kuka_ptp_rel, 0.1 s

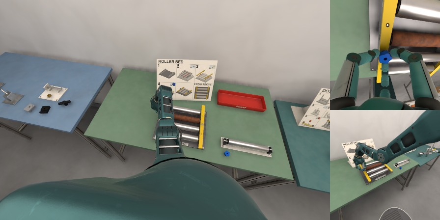R joints -24 37 53 23 -73 124, 537 223 85, -5 -21 -98, -22 -95 21, 29, tips 0 -23 154, 20 11 154, -20 11 153. Torso joints 828. Base. Camera 96 27 861, 52 21 -83, 37 -93 0

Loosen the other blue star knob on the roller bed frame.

PTP_REL {A1 0.05, A2 1.18, A3 -2.16, A4 1.23, A5 -4.95, A6 -11.98}
GRIP(11.1)
SET_thumb({thumb_x 0.0, thumb_y 12.2, thumb_z -8.6})
SET_index({index_x -14.4, index_y -8.2, index_z -13.6})
SET_middle({middle_x 14.5, middle_y -8.3, middle_z -13.6})
